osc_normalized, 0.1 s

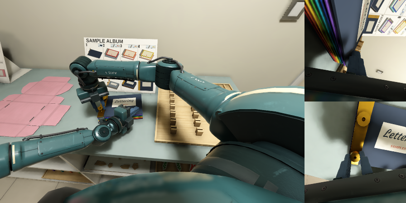R 556 -80 66, 0 0 -100, -9 -100 0, 22. L 462 -218 51, 38 -88 -27, 16 -23 96, 0. Base. Head -36 44. Camera 95 -48 487, 58 -42 -69, -59 -81 0

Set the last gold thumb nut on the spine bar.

[-0.005, 0.000, -0.004, 0.000, 0.000, 0.000, 0.78, 0.000, 0.000, 0.000, 0.000, 0.000, 0.000, 1.00, 0.000, 0.000, 0.000, 0.000, 0.000]
